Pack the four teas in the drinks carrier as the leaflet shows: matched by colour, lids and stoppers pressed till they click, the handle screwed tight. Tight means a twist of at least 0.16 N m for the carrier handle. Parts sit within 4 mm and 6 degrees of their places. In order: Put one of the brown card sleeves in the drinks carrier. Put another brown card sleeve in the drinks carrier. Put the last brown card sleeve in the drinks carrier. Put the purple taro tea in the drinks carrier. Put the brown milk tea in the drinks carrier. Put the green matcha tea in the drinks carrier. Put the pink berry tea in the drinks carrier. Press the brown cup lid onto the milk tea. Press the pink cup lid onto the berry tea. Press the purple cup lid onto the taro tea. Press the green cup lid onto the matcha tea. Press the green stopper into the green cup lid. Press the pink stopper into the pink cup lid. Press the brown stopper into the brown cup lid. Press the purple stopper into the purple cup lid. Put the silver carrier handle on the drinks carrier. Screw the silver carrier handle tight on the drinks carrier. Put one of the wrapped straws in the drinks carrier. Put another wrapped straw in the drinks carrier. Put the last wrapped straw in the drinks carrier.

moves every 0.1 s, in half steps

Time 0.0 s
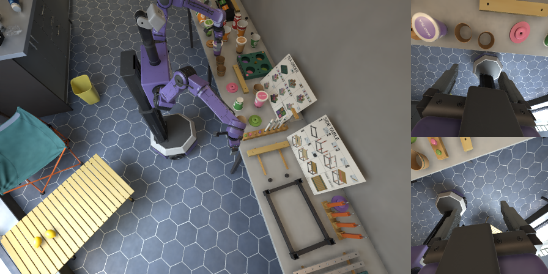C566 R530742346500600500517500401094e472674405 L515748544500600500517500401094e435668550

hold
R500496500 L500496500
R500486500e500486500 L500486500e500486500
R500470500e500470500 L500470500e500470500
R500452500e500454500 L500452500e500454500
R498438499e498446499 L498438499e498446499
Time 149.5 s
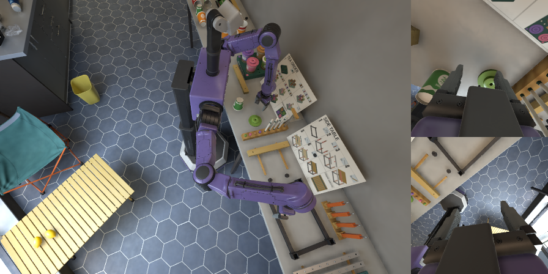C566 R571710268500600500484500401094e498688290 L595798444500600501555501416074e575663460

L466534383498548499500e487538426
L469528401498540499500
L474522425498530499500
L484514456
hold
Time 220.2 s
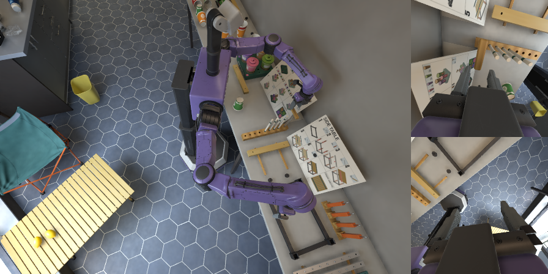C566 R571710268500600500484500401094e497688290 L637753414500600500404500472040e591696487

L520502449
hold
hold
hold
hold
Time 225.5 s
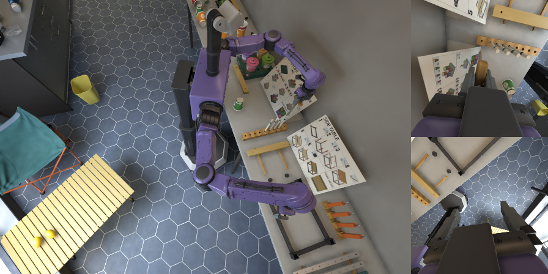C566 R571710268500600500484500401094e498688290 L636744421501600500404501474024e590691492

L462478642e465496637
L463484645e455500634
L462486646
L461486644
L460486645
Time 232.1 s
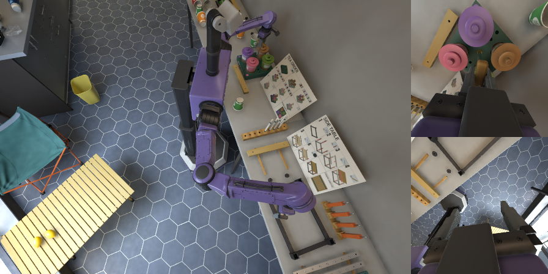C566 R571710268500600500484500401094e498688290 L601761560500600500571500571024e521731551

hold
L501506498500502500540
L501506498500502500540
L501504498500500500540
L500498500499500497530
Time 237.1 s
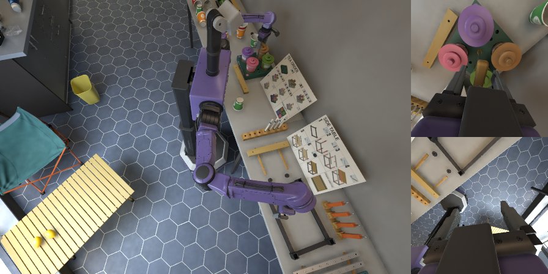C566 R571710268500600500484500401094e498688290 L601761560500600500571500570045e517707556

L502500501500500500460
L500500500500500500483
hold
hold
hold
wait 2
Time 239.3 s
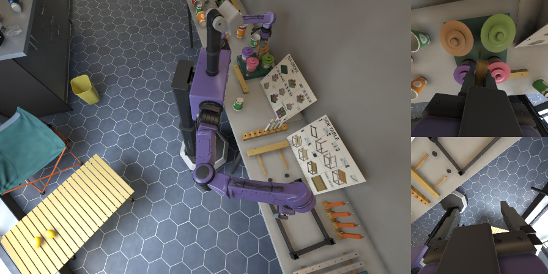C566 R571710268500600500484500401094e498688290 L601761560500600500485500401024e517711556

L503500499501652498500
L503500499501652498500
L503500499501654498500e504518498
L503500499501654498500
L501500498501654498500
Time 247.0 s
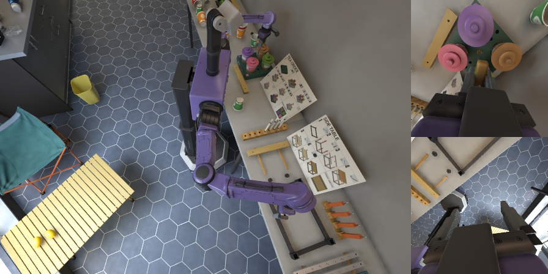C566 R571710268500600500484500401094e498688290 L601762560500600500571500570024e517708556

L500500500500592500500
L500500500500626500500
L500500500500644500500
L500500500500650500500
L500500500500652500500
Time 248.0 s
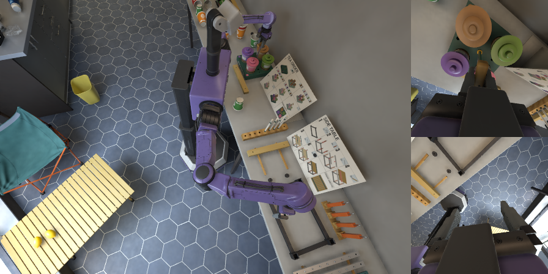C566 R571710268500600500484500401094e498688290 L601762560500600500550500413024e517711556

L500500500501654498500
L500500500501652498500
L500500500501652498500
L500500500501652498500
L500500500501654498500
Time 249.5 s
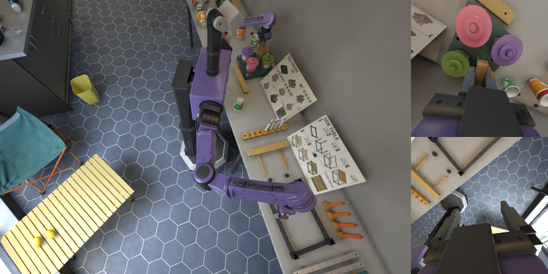C566 R572710268500600500484500401094e498688290 L601762560500600500450500587024e518720554

L498498499500652500500
L498498499500648500500e507528492
L498498499500626500500
L498498499500598500500
L498498499500578500500
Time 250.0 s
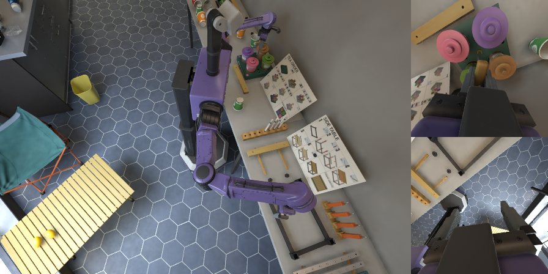C566 R572710268500600500484500401094e498688290 L601762560500600500540500592024e519725553

L498498499500566500500e507522492
L498498499500560500500e515550481
L498498499500542500500e517554478
hold
hold
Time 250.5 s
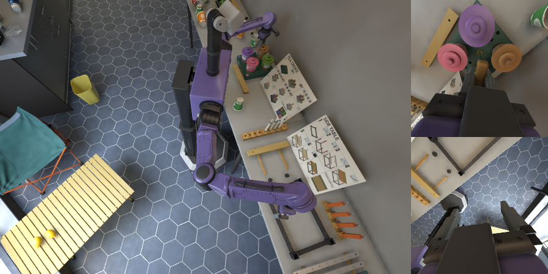C566 R572710268500600500484500401094e498688290 L601762560499600500569500572024e521732550

L500498500499504497500
hold
hold
hold
L500498500499500497540
L500498500499500497540
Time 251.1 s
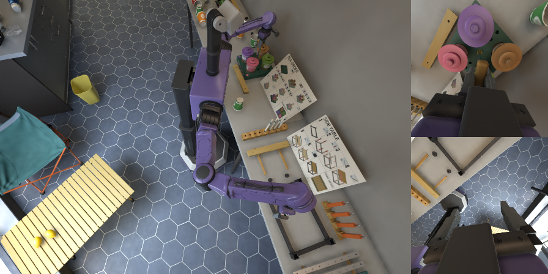C566 R572710268500600500484500401094e498688290 L601762560500600500571500570029e522733550

L498498499498500499540
L498500499500500500534
hold
hold
L500500500500492500500
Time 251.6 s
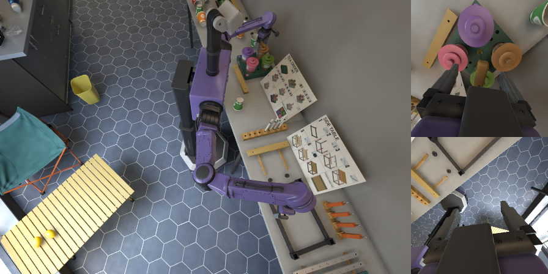C566 R571710268500600500484500401094e498688290 L601762560500600500571500570094e521733550

L500500500500454500500e490472513
L500500500500408500500
L500500500500374500500
L501500498498358499500e490464513
L500498500498352499500
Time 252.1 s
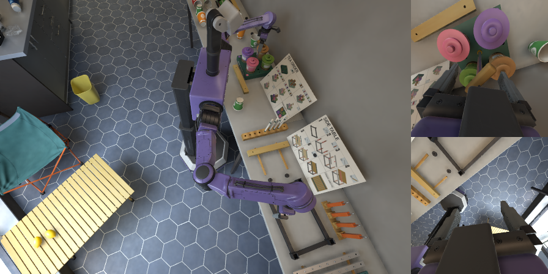C566 R571710268500600500484500401094e498688290 L600762560500600500521500598094e519727552

L502498501500348500500
L500500500500348500500e493474508
L500500500500348500500
L500500500500348500500
L500500500500348500500
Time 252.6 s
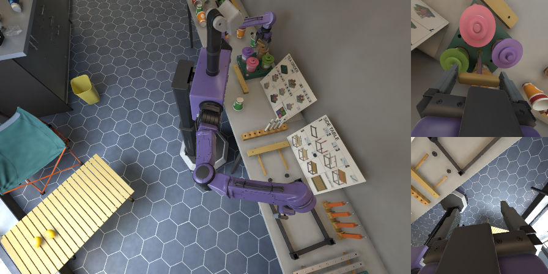C566 R571710268500600500484500401094e498688290 L601762560500600500426500567094e518721554

L500498500500348500500e497480505
L500500500500348500500
L500500500500346500500
L500500500500346500500
L500500500498348499500
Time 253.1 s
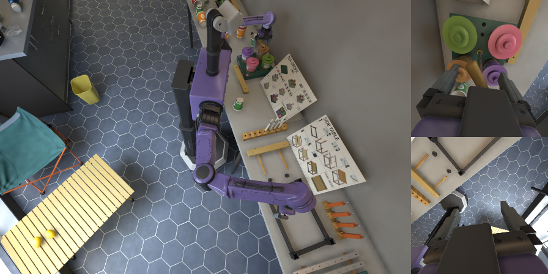C566 R571710268500600500484500401094e498688290 L601762560500600500405500469094e517717555

L501500498498348499500e499490502
L500498500498348499500
L500498500500348500500
L500500500499348502500
L500500500499348502500
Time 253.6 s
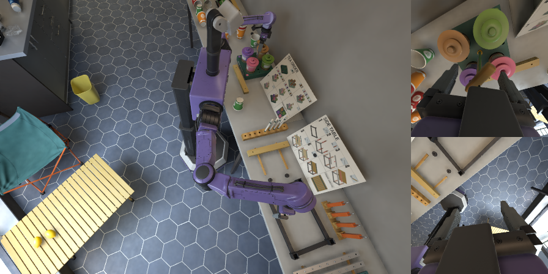C566 R571710268500600500484500401094e498688290 L601762560500600500479500402094e517714555

L500500500498346499500
L500500500500346500500
L500500500500348500500
L500500500500348500500
L500500500500348500500
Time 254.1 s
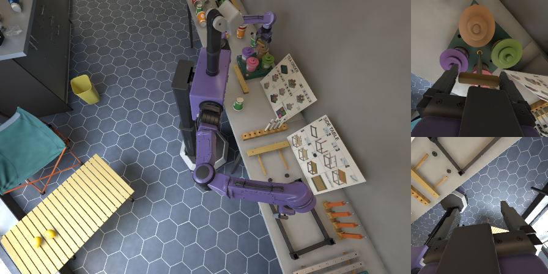C566 R571710268500600500484500401094e498688290 L601762560500600500574500433094e517711556

L500500500498348499500
L500500500498348499500e497494501
L500500500498348499500
L500498500500346500500
L500498500500354500500
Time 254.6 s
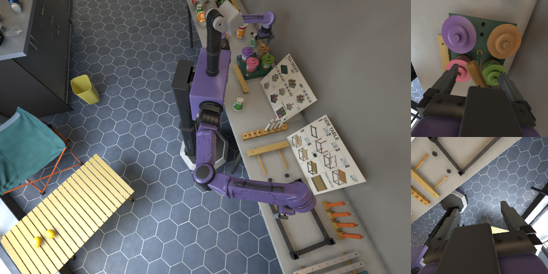C566 R571710268500600500484500401094e498688290 L601762560500600500595500530094e517709556

L500500500500394500500
L500500500500440500500
L500500500500474500500
hold
hold
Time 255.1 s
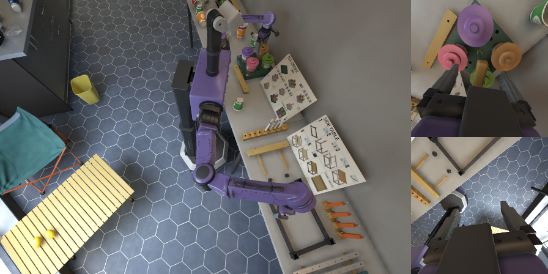C566 R571710268500600500484500401094e498688290 L601762560500600500571500570094e517708556

hold
L498500499500500500466
L498502499500500500460
L500502500500500500460
L500502500500500500460
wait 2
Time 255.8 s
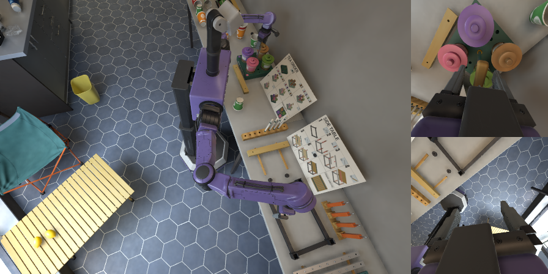C566 R571710268500600500484500401094e498688290 L601762560500600500571500571064e517708556

L500500500500500500460
L500500500500500500460
L500500500500500500464
hold
hold
L500500500500508500500
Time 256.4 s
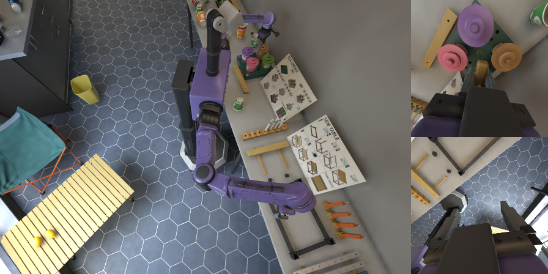C566 R571710268500600500484500401094e498688290 L601762560500600500571500570024e517708556

L500500500500548500500
L500500500500592500500
L500500500500626500500
L500500500500642500500
L500500500500650500500
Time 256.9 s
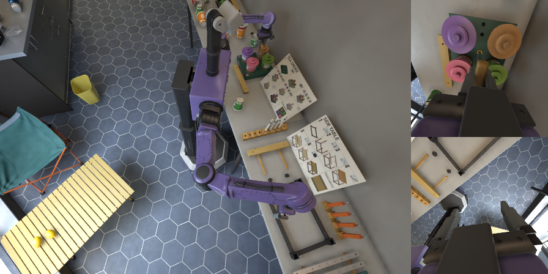C566 R571710268500600500484500401094e498688290 L601762560500600500600500510024e517709556

L500500500500652500500
L500498500500652500500
L500498500501652498500
L500498500501654498500
L500498500501654498500
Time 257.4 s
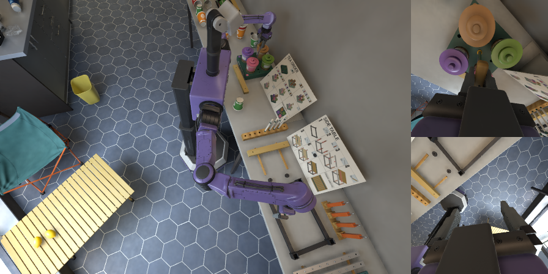C566 R571710268500600500484500401094e498688290 L601762560500600500558500419024e517710556

L500498500501654498500
L500498500501652498500
L500498500501652498500
L500498500501652498500e499518497
L500498500501654498500
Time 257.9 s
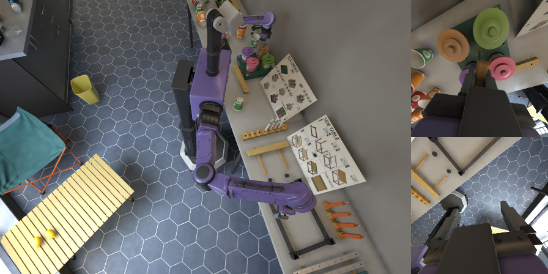C566 R571710268500600500484500401094e498688290 L601762560500600500459500409024e517713555

L501498498501654498500
L501498498501654498500
L501498498501652498500
L500498500501652498500e502520497
L500498500501652498500
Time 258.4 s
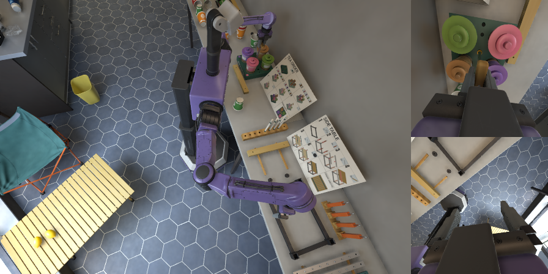C566 R571710268500600500484500401094e498688290 L601762560500600500401500490024e517715555

L500498500501654498500
L500498500501654498500
L501498498500654500500e503524495
L501498498500652500500
L498498499500652500500
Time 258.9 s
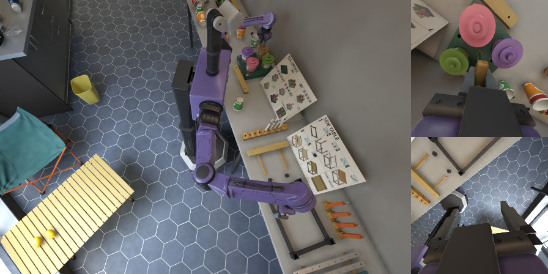C566 R571710268500600500484500401094e498688290 L601762560500600500442500581024e518720554

L498498499500652500500
L498498499500654500500e504526493
L498498499500648500500
L498498499500626500500
L500498500500598500500
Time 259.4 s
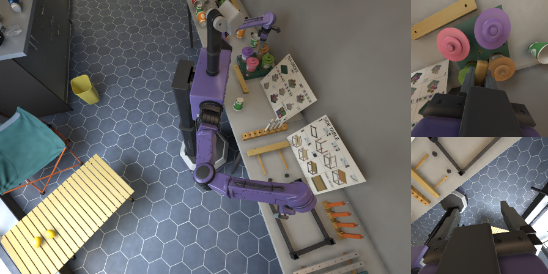C566 R572710268500600500484500401094e498688290 L601762560500600500534500594024e519724553

L500498500500578500500
L498498499500568500500e508528491
L498498499500560500500e517558478
L498498499500542500500
hold
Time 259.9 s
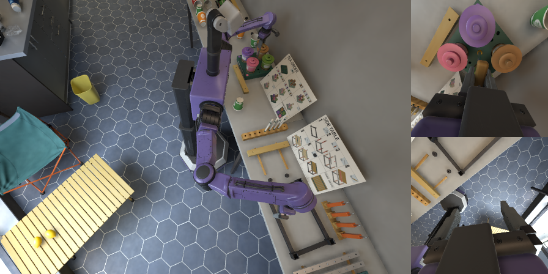C566 R572710268500600500484500401094e498688290 L601762560499600500569500572024e521731551

hold
hold
hold
L501498498499500497540
L500498500499500497540
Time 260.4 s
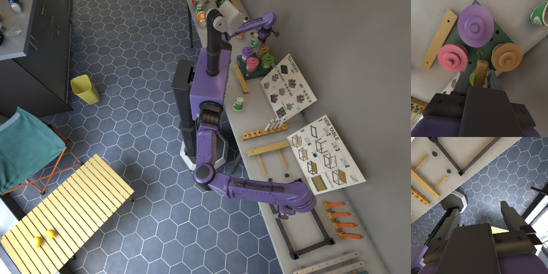C566 R571710268500600500484500401094e498688290 L601762560500600500571500570057e521732550

L500498500500500500540
L500500500500500500530e502506497
hold
hold
hold
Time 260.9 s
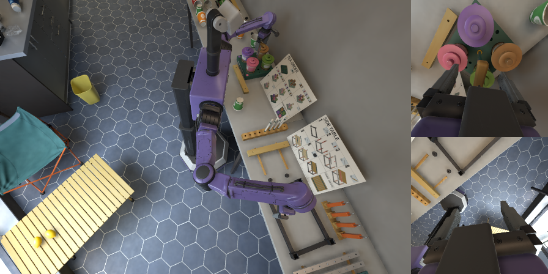C566 R571710268500600500484500401094e498688290 L601762560500600500571500570094e521733549

L498498499500472500500e491482508
L500498500500426500500
L500498500500386500500
L500500500500362500500
L500500500500352500500e490464513
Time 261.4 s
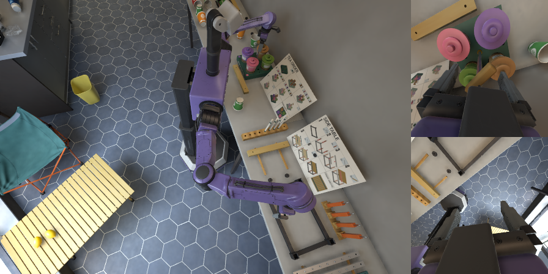C566 R571710268500600500484500401094e498688290 L601762560500600500519500598094e520728552

L500500500500348500500
L500500500498348499500
L500500500498348499500e493474508
L500500500500348500500
L500498500500348500500
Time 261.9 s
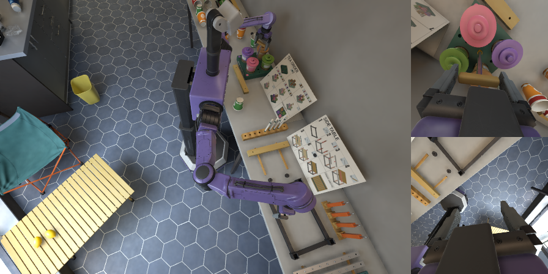C566 R571710268500600500484500401094e498688290 L601762560500600500425500566094e518722554

L500498500500348500500e500482504
L501500498500348500500
L500500500500348500500
L500500500500348500500
L500500500500348500500
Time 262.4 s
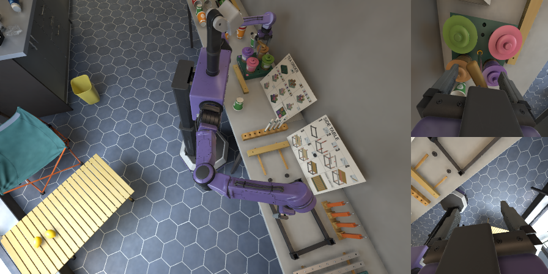C566 R571710268500600500484500401094e498688290 L601762560500600500405500468094e517718555

L500500500500348500500
L500500500498346499500e499490502
L500500500498346499500
L500500500498346499500
L500500500499348502500
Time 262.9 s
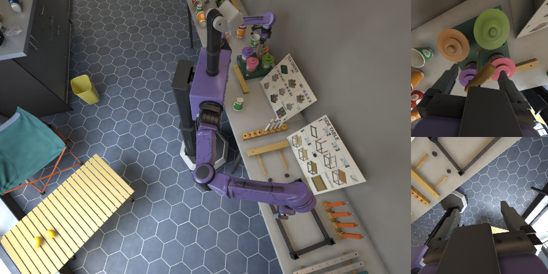C566 R571710268500600500484500401094e498688290 L601762560500600500481500402094e517715555

L500498500500348500500
L500498500500348500500
L500500500498348499500
L500500500498348499500
L500500500498348499500
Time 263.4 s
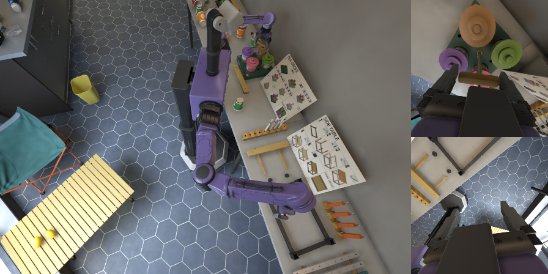C566 R571710268500600500484500401094e498688290 L601762560500600500575500434094e517711556

L500500500500348500500
L500500500500348500500
L500500500500348500500e502492501
L500500500498346499500
L500498500498348499500
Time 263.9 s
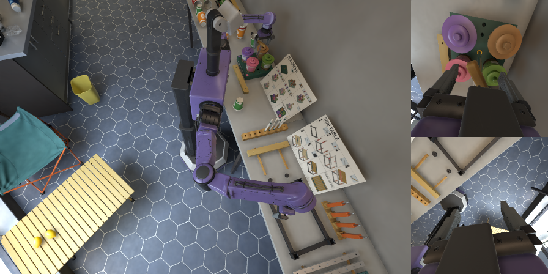C566 R571710268500600500484500401094e498688290 L601762560500600500595500532094e517709556

L500500500498376499500
L500500500500422500500
hold
hold
L500500500500496500500
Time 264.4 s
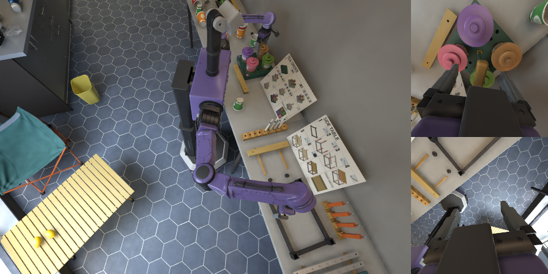C566 R571710268500600500484500401094e498688290 L601762560500600500571500570094e517708556

hold
hold
L500500500500500500466
hold
L500502500500500500460
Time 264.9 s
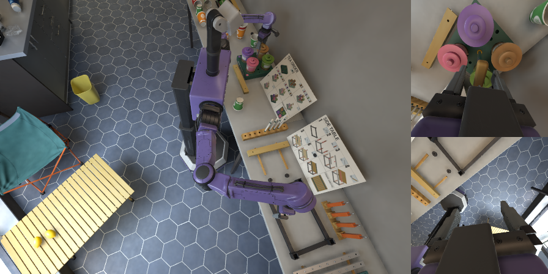C566 R571710268500600500484500401094e498688290 L601762560500600500571500570045e517708556

L500502500500500500460
L500502500500500500473
hold
L500500500500508500500
L500500500500546500500
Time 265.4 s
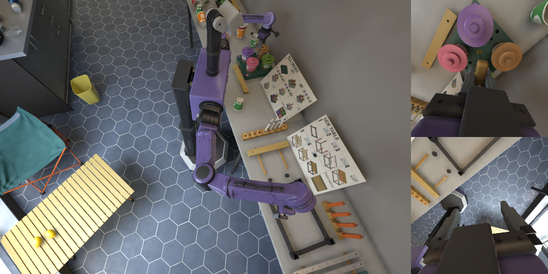C566 R571710268500600500484500401094e498688290 L601762560500600500573500569024e517708556

L500500500500590500500
L500500500500624500500
L500500500500640500500
L500500500500646500500
L500500500500648500500
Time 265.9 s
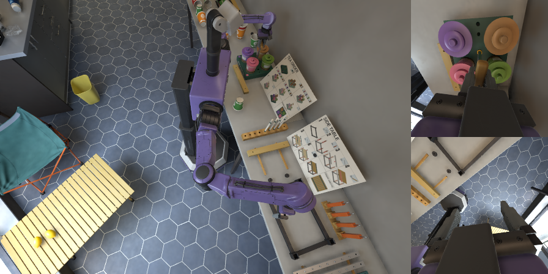C566 R571710268500600500484500401094e498688290 L601762560500600500600500491024e517709556

L500500500501650498500
L500500500501650498500
L500500500501650498500
L500500500501650498500
L500500500501650498500
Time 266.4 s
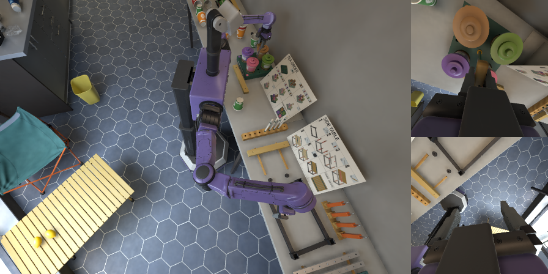C566 R571710268500600500484500401094e498688290 L601762560500600500544500410024e517711556

L500500500501650498500
L500500500501650498500e499518497
L500500500501650498500
L500500500501650498500
L500500500501650498500
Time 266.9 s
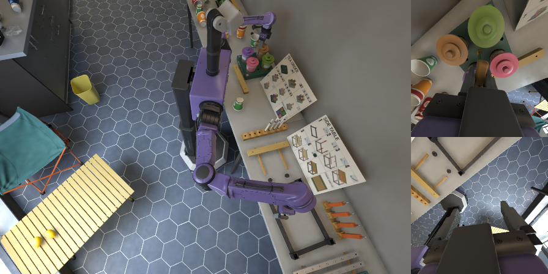C566 R571710268500600500484500401094e498688290 L601762560499600500445500416024e517713555

L501500498501650498500
L501500498501644498500
L501500498501606498500
Le499516497
hold
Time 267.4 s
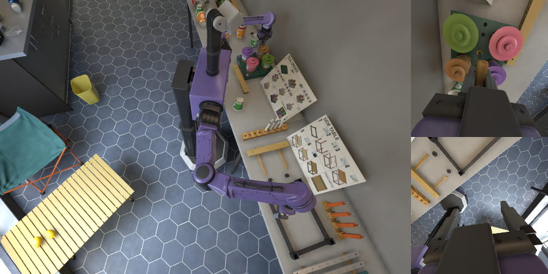C566 R571710268500600500484500401094e498688290 L601762560499600500403499475024e517715555

hold
hold
hold
L500500500498506499516
hold
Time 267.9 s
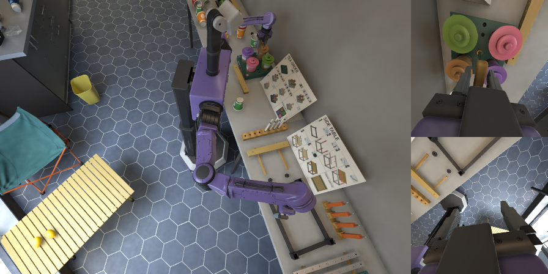C566 R571710268500600500484500401094e498688290 L601762560500600500403500477040e517717555

L500500500
hold
hold
hold
L500478500
L499456497
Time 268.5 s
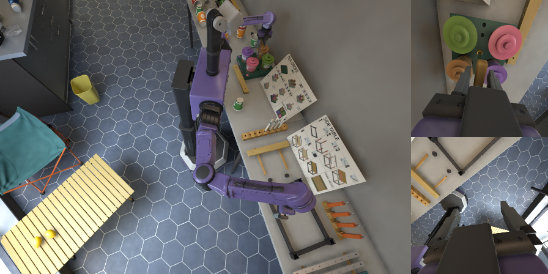C566 R571710268500600500484500401094e498688290 L601761560500600499402500478040e517717555

L501428491500502500500
L500414479502504501500
L500426447502514501500
L502452413500522500500
L502478381500530500500
